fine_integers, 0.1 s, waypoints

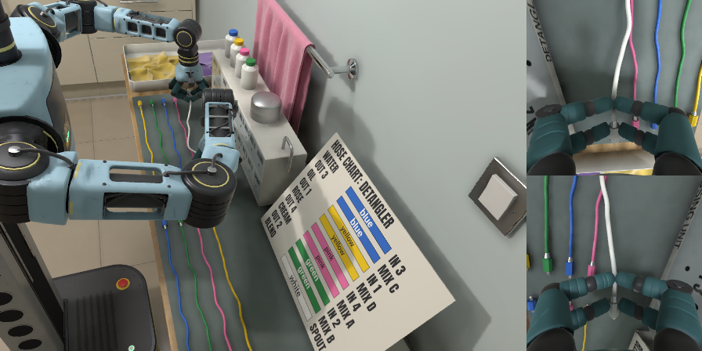R 442 18 842, 0 2 -100, 99 17 1, 0, tips 19 -7 109, 19 9 110, -19 12 109, -19 -12 109. L 447 355 842, 0 -2 -100, -99 13 0, 0, tips 19 6 109, 19 -8 109, -19 -12 109, -19 12 108. Base. Camera 224 -723 1590, 31 65 -69, 93 -34 10
44203,1814,84226,-20200,-23954,-217,0,1857,-656,10945,1857,864,10973,-1857,1183,10876,-1857,-1249,10862,44738,35526,84246,20601,-23501,182,0,1857,637,10945,1857,-833,10903,-1857,-1210,10861,-1857,1239,10846,0,0,0

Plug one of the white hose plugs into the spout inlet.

43599,303,86732,-20190,-23919,-228,0,1857,-156,10551,1857,138,10523,-1857,588,10530,-1857,-720,10516,43828,33191,86799,20192,-23898,85,0,1857,151,10569,1857,-203,10482,-1857,-567,10474,-1857,705,10505,-16,-17,-1
